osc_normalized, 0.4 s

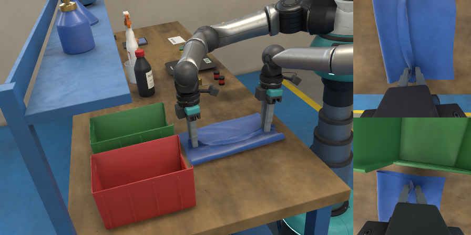R 452 -343 21, 0 0 -100, -68 -73 0, 17. L 289 -170 17, 14 -5 -99, -68 -73 -6, 16. Camera 1175 119 622, -70 -50 -51, -52 85 -12

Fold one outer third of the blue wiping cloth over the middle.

[0.000, 0.000, 0.000, 0.000, 0.000, 0.000, 0.57, 0.000, 0.000, 0.000, 0.000, 0.000, 0.000, 0.54]
